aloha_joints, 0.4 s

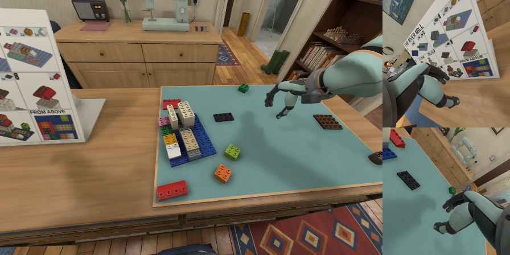R joints 119 106 -91 126 -117 69 -152, 517 -315 72, 0 0 -100, 100 9 0, 38, tips 13 14 104, 18 65 105, 4 65 105. L joints 153 104 -103 136 131 -125 139, 437 320 152, 0 0 -100, -77 -64 0, 44, tips 12 -11 104, 18 -67 105, 3 -67 105. Torso joints 105. Base. Head -9 32. Camera 251 -13 345, 63 -13 -77, -14 -99 5
[2.669, 1.813, -1.803, 2.375, 2.279, -2.183, 2.430, 0.55, 0.012, -0.011, 0.104, 0.018, -0.067, 0.105, 0.003, -0.067, 0.105, 2.077, 1.857, -1.582, 2.206, -2.039, 1.211, -2.658, 0.47, 0.013, 0.014, 0.104, 0.018, 0.065, 0.105, 0.004, 0.065, 0.105, 0.105, 0.000, 0.000, 0.000, -0.149, 0.551]

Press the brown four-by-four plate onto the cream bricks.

[2.677, 1.791, -1.802, 2.376, 2.295, -2.193, 2.456, 0.55, 0.012, -0.011, 0.104, 0.018, -0.068, 0.105, 0.003, -0.067, 0.105, 2.071, 1.871, -1.587, 2.202, -2.026, 1.192, -2.671, 0.48, 0.013, 0.014, 0.104, 0.018, 0.065, 0.105, 0.004, 0.065, 0.105, 0.105, -0.002, -0.035, -0.008, -0.149, 0.551]
